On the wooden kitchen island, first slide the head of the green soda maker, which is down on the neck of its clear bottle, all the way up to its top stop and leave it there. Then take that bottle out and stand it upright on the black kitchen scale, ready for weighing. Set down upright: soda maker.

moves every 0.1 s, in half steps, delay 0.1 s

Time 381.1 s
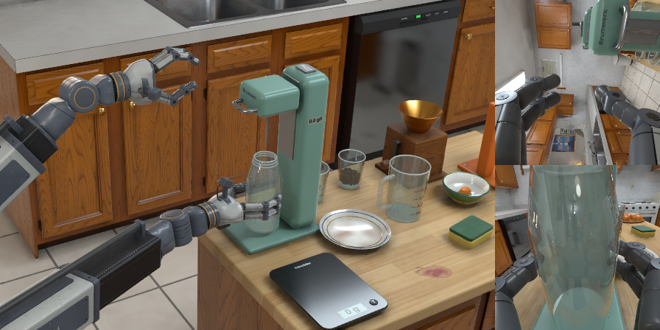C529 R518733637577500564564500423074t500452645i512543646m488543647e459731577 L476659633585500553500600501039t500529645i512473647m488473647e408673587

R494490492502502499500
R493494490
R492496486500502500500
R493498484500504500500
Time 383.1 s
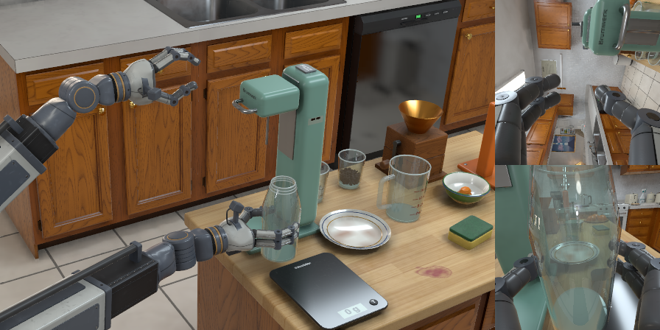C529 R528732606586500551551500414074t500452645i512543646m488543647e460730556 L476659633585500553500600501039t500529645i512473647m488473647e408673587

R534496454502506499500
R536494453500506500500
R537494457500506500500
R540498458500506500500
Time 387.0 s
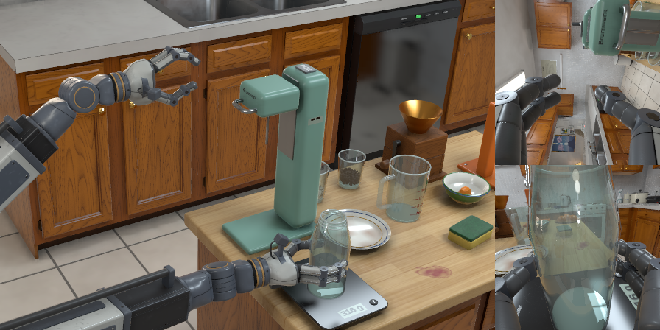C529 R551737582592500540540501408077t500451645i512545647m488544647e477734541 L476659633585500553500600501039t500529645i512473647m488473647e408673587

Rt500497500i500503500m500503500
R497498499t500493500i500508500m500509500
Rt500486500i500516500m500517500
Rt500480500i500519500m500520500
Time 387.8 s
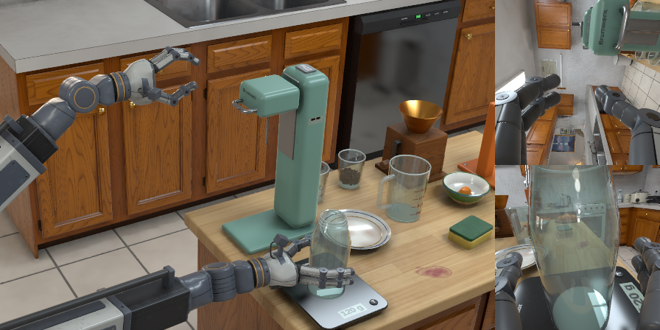C529 R551737582592500540540501408126t500425646i512573646m488573646e477734541 L476659633585500553500600501039t500529645i512473647m488473647e408673587

hold
hold
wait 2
R497498497
R491498495
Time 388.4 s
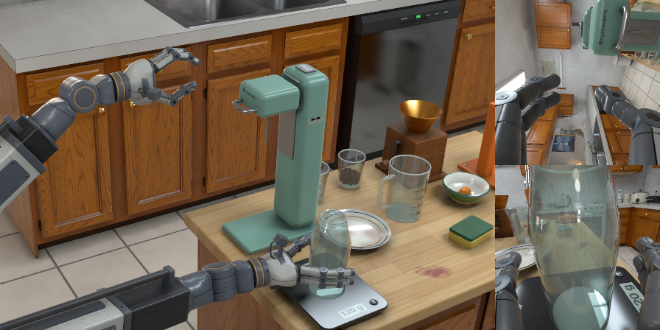C529 R551737582592500540540501408126t500425645i512574646m488574646e477734541 L476659633585500553500600501039t500529645i512473647m488473647e408673587

R483496492
R475496489
R467496486
R460498485
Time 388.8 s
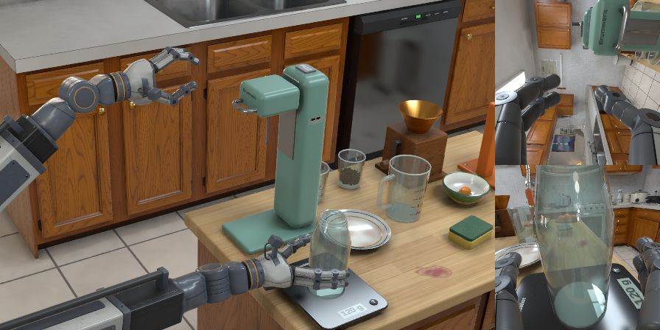C529 R547737581592500540540501408126t500425645i512574646m488574646e474734540 L476659633585500553500600501039t500529645i512473647m488473647e408673587

R457498482
R453498479
R452498478
R452498478
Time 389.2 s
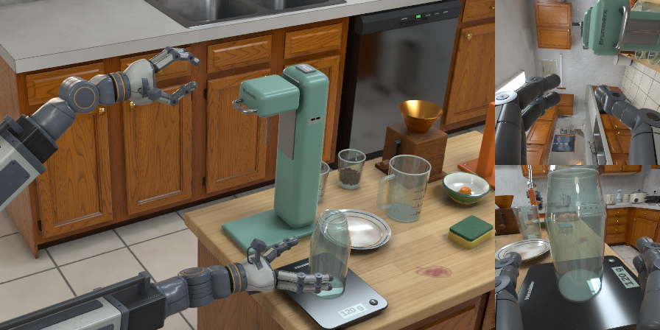C529 R539737577592500540540501408126t500425645i512574646m488574646e466734536 L476659633585500553500600501039t500529645i512473647m488473647e408673587

R455498479
R458496480
R464496483
R470498487
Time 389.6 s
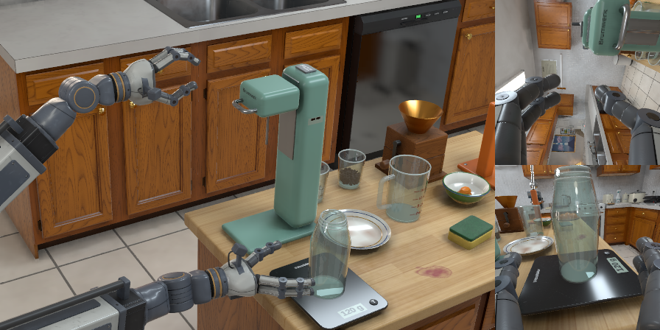C529 R530737573592500540540501408126t500425645i512574646m488574646e458733531 L476659633585500553500600501039t500529645i512473647m488473647e408673587

R481498491
R489498494
hold
R497498499
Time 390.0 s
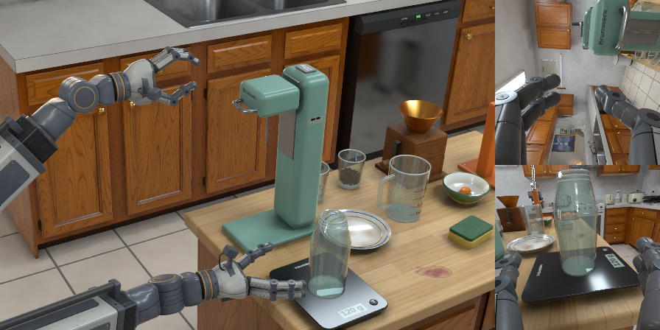C529 R526737571592500540540501408126t500425645i512574646m488574646e454733529 L476659633585500553500600501039t500529645i512473647m488473647e408673587

hold
hold
hold
hold
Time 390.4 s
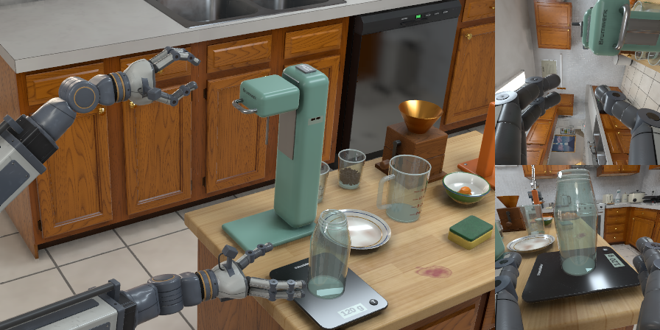C529 R526737571592500540540501408126t500425645i512574646m488574646e453733529 L476659633585500553500600501039t500529645i512473647m488473647e408673587

hold
hold
hold
hold
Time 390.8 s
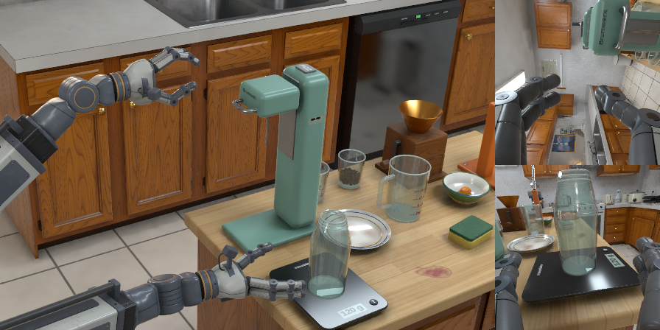C529 R526737571592500540540501408126t500425645i512574646m488574646e453733529 L476659633585500553500600501039t500529645i512473647m488473647e408673587

done
